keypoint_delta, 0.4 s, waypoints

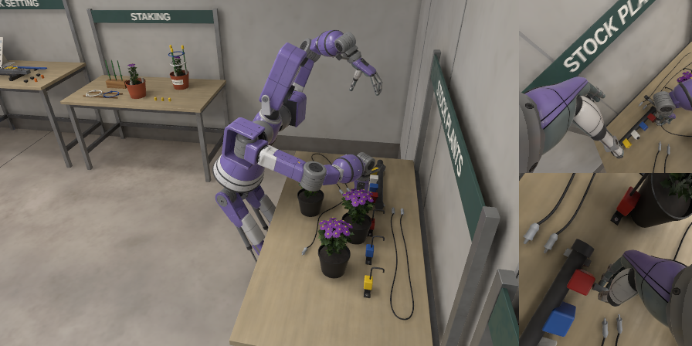R 428 1178 1580, 18 76 63, -28 65 -70, 8, tips 15 36 124, 24 58 125, 5 59 125, -10 43 56. L 423 704 1715, 0 100 0, -87 0 49, 96, tips 15 12 123, 21 -106 124, 4 -106 125, -13 -107 122. Base. Camera 1231, -3 54 84, 100 5 0

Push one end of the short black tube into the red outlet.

R510499499500506494504495506t506536481i496480491m499482490r500500500 L501500500 B500500500
